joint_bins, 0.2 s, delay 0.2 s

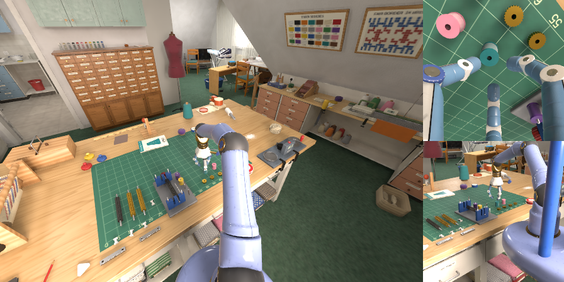R joints 36 55 29 68 -27 64 -108, 610 -204 70, 0 0 -100, -22 98 0, 38, tips 0 -27 146, 23 14 146, -23 14 146. Torso joints 590. Camera 15 105 749, 68 -42 -60, -52 -85 0

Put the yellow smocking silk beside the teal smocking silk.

120 120 129 142 129 123 141 68 128 128 128 128 128 128 128 128 128 128
